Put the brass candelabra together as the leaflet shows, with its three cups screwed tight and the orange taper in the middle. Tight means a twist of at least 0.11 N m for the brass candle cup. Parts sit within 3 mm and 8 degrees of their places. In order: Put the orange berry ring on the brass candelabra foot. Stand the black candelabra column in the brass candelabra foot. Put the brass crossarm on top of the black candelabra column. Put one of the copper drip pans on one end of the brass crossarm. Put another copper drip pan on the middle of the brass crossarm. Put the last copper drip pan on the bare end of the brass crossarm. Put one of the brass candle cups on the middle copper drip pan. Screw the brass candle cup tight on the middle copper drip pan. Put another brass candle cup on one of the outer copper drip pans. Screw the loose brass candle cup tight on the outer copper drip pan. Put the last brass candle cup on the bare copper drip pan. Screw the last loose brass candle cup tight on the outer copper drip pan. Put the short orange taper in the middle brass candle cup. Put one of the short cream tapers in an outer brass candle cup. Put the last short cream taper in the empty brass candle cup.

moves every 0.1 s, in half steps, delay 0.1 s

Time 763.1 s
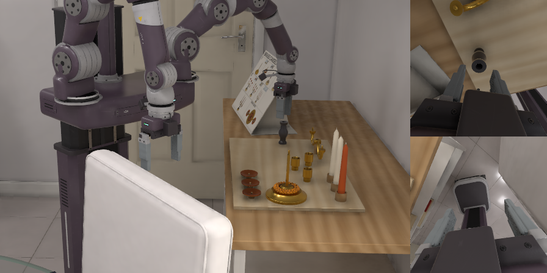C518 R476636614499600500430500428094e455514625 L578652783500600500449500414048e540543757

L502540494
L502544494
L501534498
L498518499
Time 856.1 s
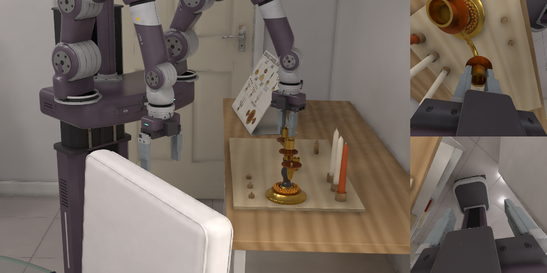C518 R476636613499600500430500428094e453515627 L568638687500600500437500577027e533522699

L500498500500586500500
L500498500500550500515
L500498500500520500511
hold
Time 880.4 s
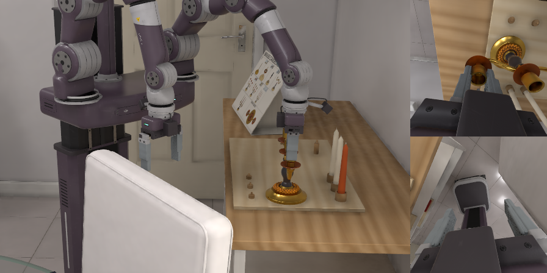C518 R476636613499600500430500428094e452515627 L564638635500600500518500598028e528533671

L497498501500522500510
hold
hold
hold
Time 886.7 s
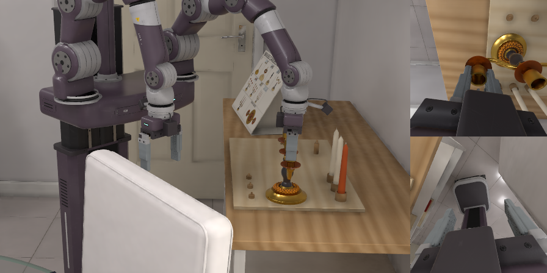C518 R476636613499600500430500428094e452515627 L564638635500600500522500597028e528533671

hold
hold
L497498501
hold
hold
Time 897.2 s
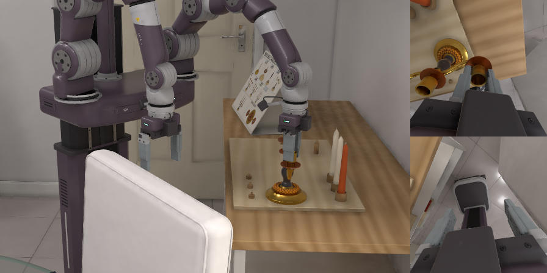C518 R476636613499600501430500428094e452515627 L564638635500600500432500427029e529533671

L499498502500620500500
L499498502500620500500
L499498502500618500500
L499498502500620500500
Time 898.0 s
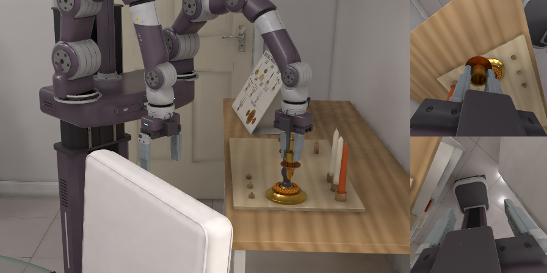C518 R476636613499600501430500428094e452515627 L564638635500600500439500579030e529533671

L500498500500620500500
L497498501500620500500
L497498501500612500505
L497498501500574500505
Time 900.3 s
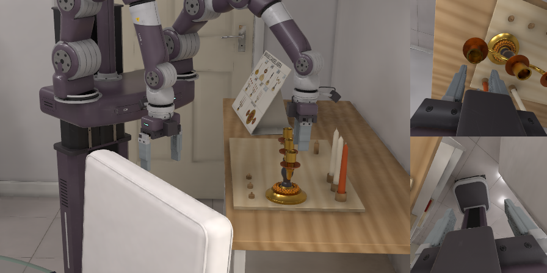C518 R476636613499600501430500428094e452515627 L572631639497600499483500599044e532531675

L539486521496414505500
L537486520496414505500
L539488521497414503500
L539490521495414502500
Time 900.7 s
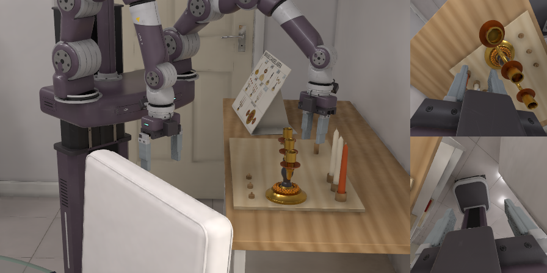C518 R476636613499600500430500428094e452515627 L582627644494600493423500564040e538532681

L540490519495416502500
L540490519496416500500
L541492522494414500500
L541492522494414498500
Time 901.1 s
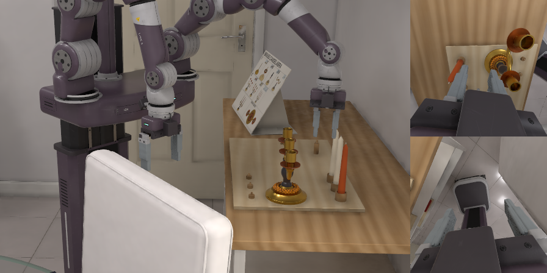C518 R476636613499600500430500428094e452515627 L591626648499599487400500507040e541532685

L543494522494416498500
L545498523494416498500
L548504526495414496500
L548510526496418494500
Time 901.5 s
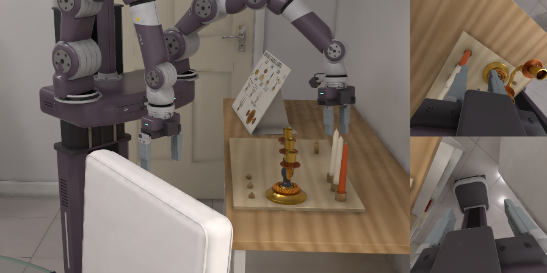C518 R476636613499600500430500428094e452515627 L600626653508599485415499447040e543533688

L535520521496430494500
L520524514498448495500
L508516507499472497500
hold
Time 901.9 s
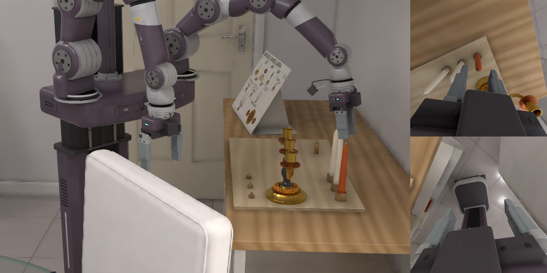C518 R476636613499600500430500428094e452515627 L607630657517598489447500415040e545536688

L498498499501498498500
hold
L496498500500500500500
hold
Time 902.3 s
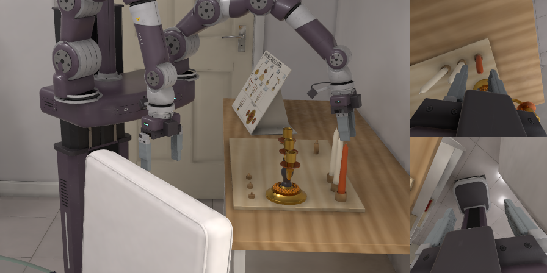C518 R476636613499600500430500428094e452515627 L608630657518598489449500414040e545536688

hold
L495516496
L493536491
L494552493
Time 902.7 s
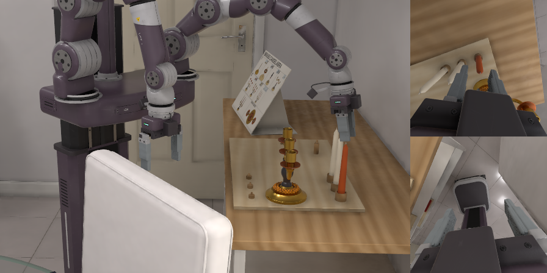C518 R476636613499600500430500428094e452515627 L607632656518598489449500414040e545537687

L496552499
L497544501
L497532501
L497516501
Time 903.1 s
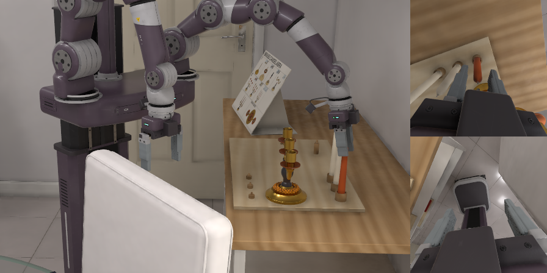C518 R476636613499600500430500428094e452515627 L607642655517598489449500414040e547544686

L497504501
hold
L496498500500500500460
hold
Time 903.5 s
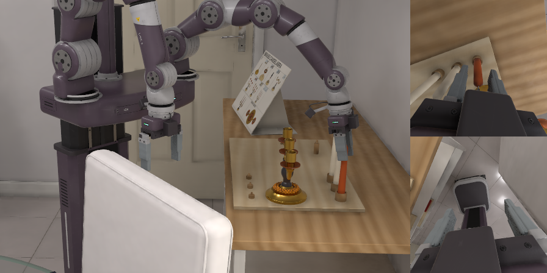C518 R476636613499600500430500428094e452515627 L607645656518598489449500414040e548545685

hold
hold
L498496499
L498484499
L497470501
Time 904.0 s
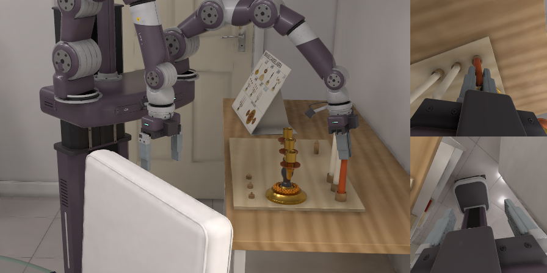C518 R476636613499600500430500428094e452515627 L607644655518598489449500414015e548545685

L497456501
L499452502
L497466501
L498486499
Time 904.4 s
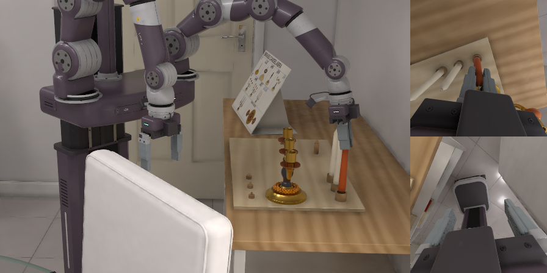C518 R476636613499600500430500428094e452515627 L607636656518598489449500414015e546540686

hold
hold
L489480502
L476458502
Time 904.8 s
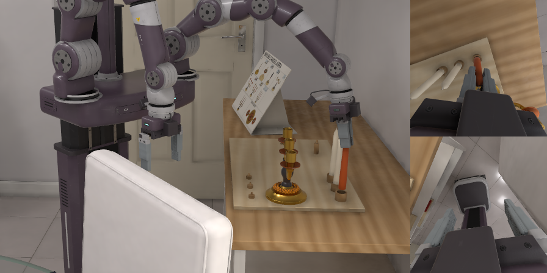C518 R476636613499600500430500428094e452515627 L607636655518598489449500414015e546540686

L459436502500502500500
L444426503
L435420503500502500500
L433418503
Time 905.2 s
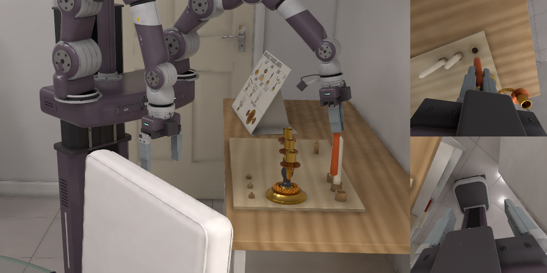C518 R476636614499600500430500428094e452515627 L598623656518598489449500414015e539529688

L430420504501502503500
L428422503501504503500
L427424503
L428428503
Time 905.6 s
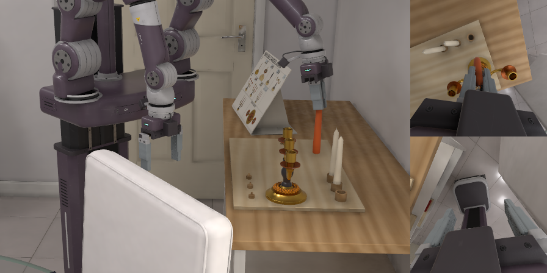C518 R476636613499600501430500428094e452515627 L582605657518598488447500415015e521511693

L437446502
L451466501
L472484500501502503500
hold
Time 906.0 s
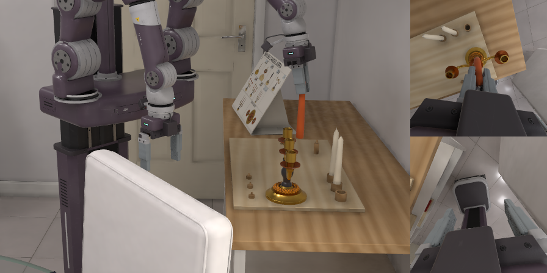C518 R476636613499600500430500428094e453515627 L572597657518598489447500416015e512506696

hold
hold
L483500511
L470502519
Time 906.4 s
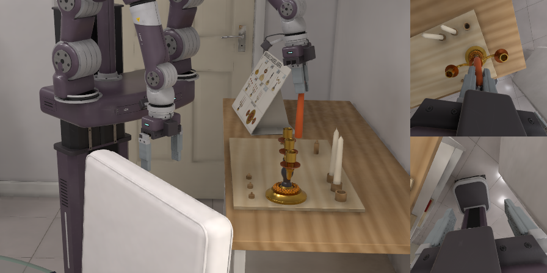C518 R476636613499600501430500428094e452515627 L571597658517598489446500416015e512505697

L467506520
L475510514500500500500
L486508508
hold
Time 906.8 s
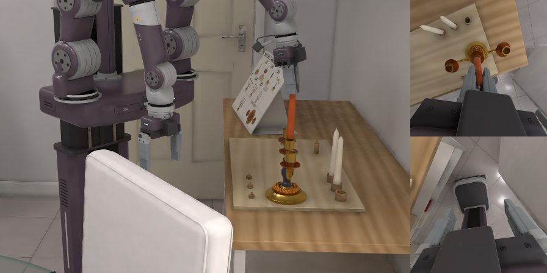C518 R476636614499600500430500428094e452515627 L566599661517598489446500416015e509504699

hold
hold
L497500501
L498504499
L498510499
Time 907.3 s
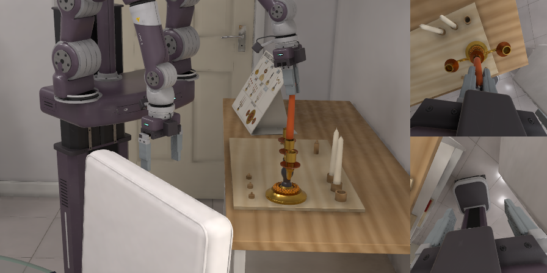C518 R476636613499600500430500428094e452515627 L566599661517598489446500416015e509504699

L498516499
L497520501
L496520500
L496520500
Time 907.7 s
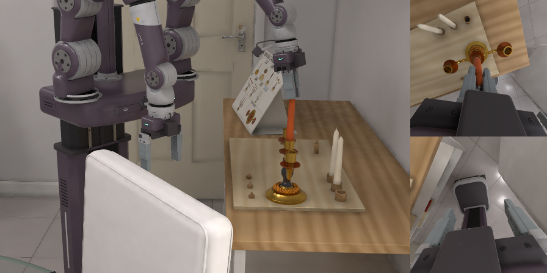C518 R476636613499600500430500428094e452515627 L567603660517598489446500416015e510505698

L497518501
L497510501
hold
hold
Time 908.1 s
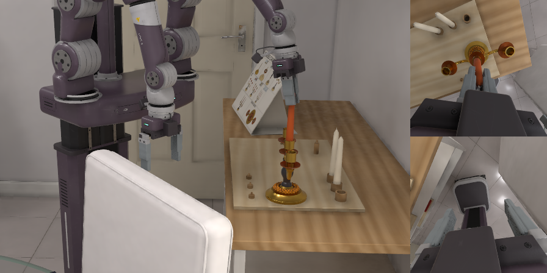C518 R476636613499600500430500428094e452515627 L567607660517598489446500416015e512507697

L497498501500500500525
hold
hold
hold
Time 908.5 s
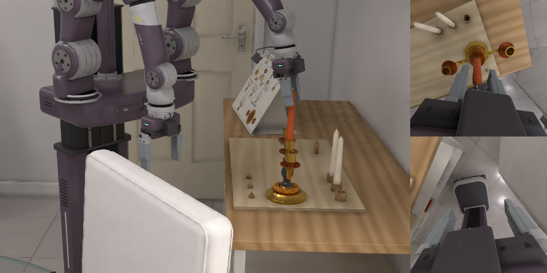C518 R476636613499600500430500428094e452515627 L566607660517598489446500416040e512507697

hold
hold
hold
hold
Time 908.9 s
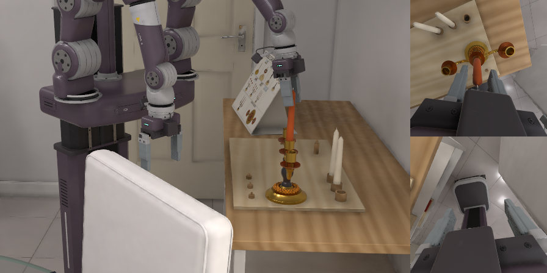C518 R476636613499600500430500428094e452515627 L566607660517598489446500416040e512507697

hold
hold
L492488504
L489478507
L484468509
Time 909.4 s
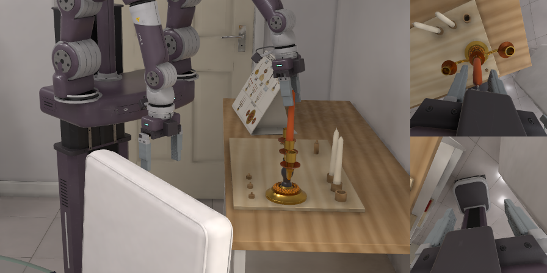C518 R476636613499600500430500428094e452515627 L566606661517598489446500416040e511506697

L485460512
L501436515500496500500
L522418521500492500500
L554444537500488500500
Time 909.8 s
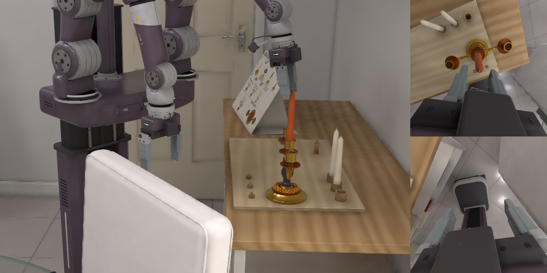C518 R476636613499600500430500428094e452515627 L564597663518598489447500415040e506503701

L579488553500488500500
L587528560500486500500
L585552559500486500500
L578568555503486499500
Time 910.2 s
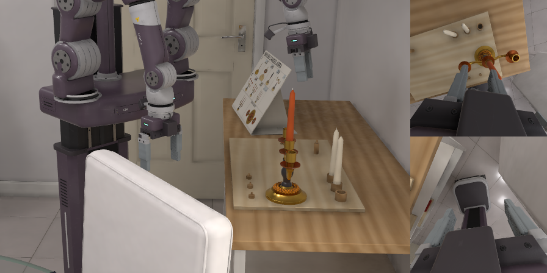C518 R476636613499600501430500428094e452515627 L579592672518598490454499411040e512504703

L572574552501486498500
L567580550501486498500
L564584547501484498500
L559588543501486498500
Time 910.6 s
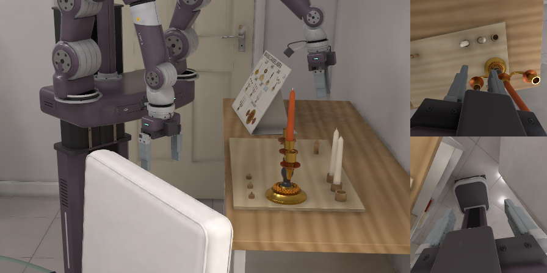C518 R476636613499600500430500428094e452515627 L596610684518598492464499407040e532516704

L554590539501488496500
L538580529501490496500
L522564517
L507536509499496497500
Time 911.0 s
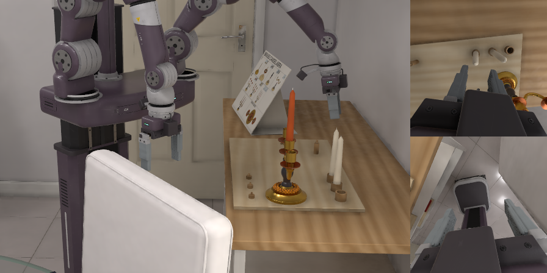C518 R476636614499600500430500428094e452515627 L607627691519598494472500404040e543528705

L500512504
hold
hold
L499520497
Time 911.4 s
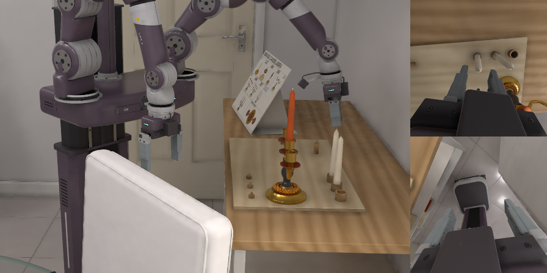C518 R476636614499600500430500428094e452515627 L607630691520598494473499404040e544529705

L500540494
L500552496
L498552499
L497544501
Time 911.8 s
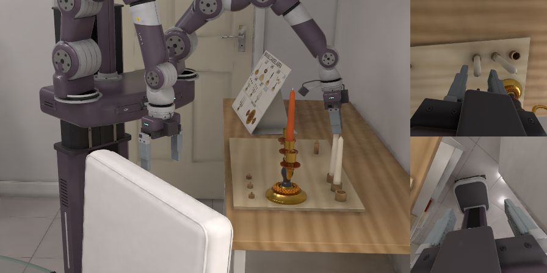C518 R476636613499600500430500428094e452515627 L608637691520598494473500404040e547534704

L496532500
L496516500
hold
hold
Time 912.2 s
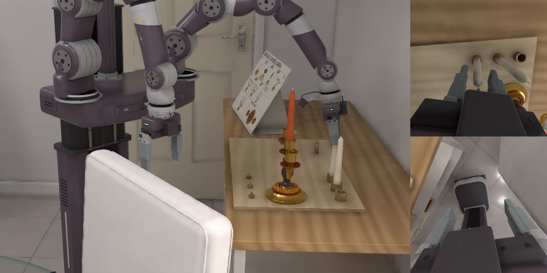C518 R476636614499600500430500428094e452515627 L608645691520598494473499404040e549539704

L498496499500500500460
hold
hold
L497498501
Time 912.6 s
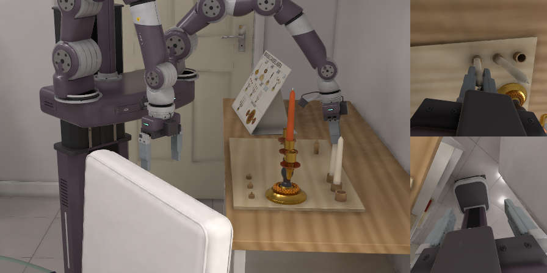C518 R476636614499600500430500428094e452515627 L608645691520598494473499404015e549539704

L497496501
L497484501
L498470499
L496456499
L496452499
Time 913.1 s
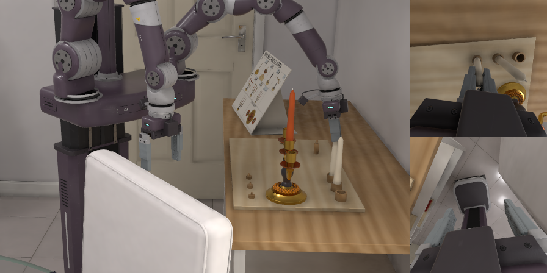C518 R476636614499600500430500428094e452515627 L608641691520598494473499404015e547536704

L497466501
L497486501
hold
hold
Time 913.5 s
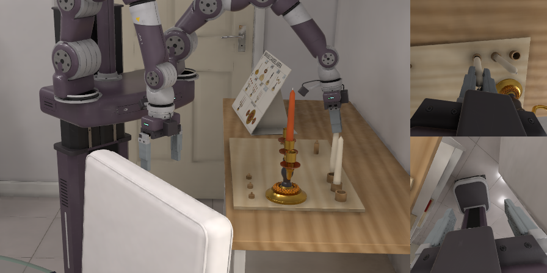C518 R476636614499600500430500428094e452515627 L608636691520598494473499404015e546533704

hold
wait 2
L496498499
hold
hold
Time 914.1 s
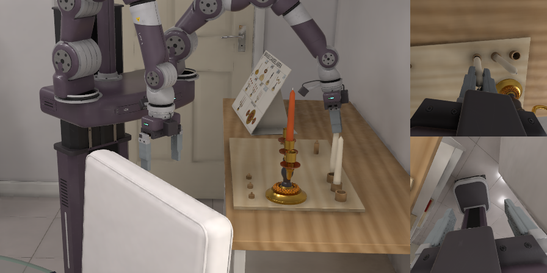C518 R476636614499600500430500428094e452515627 L608636691520598494473499404015e546533704

hold
L487478500
L477458498
L462438494
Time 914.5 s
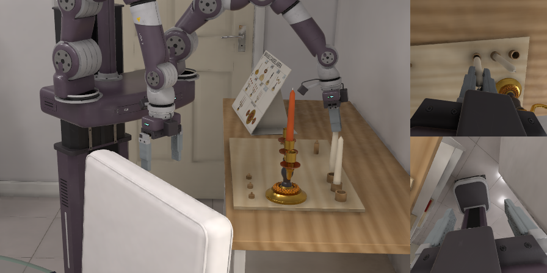C518 R476636614499600500430500428094e452515627 L607634690520598494473499404015e545532704

L446426491500502500500
L438418490
L434418488501502503500
L434420488501502503500
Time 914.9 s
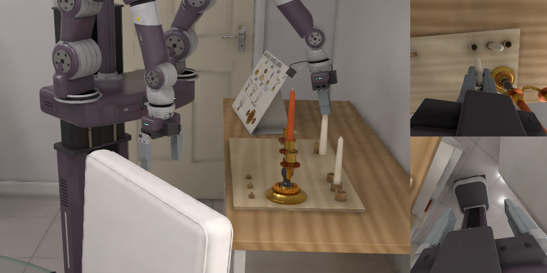C518 R476636613499600500430500428094e452515627 L594617688521598494472500404015e531516705

L432422488
L430424489499504502500
L430430489
L440446490
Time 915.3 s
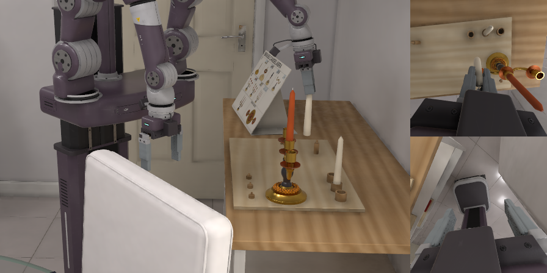C518 R476636613499600500430500428094e452515627 L582603686520598493470500404015e518507706

L453466493
L474484495
L490494498
hold
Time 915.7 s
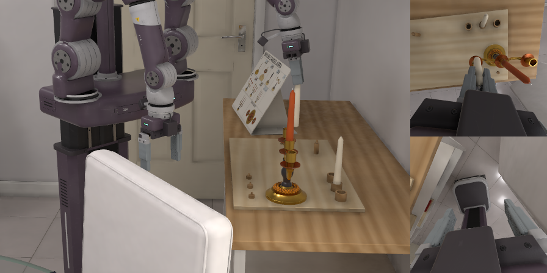C518 R476636613499600500430500428094e453515627 L574597685520598493470500405015e508503707

hold
L485500505
L471504509
L471508510
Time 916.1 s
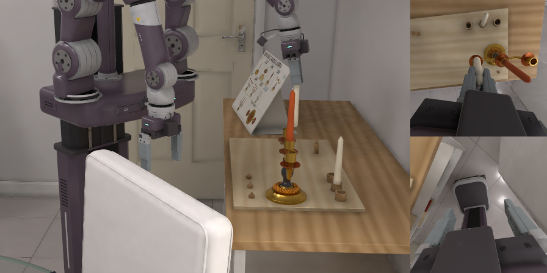C518 R476636613499600500430500428094e452515627 L573598686520598493470499405015e508502707

L478510507
hold
L496500500
L497498501
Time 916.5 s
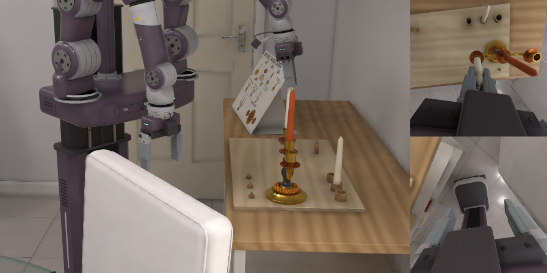C518 R476636613499600500430500428094e452515627 L569600687520598493470499405015e505502708

hold
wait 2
L497500501
L496502500
L496508500
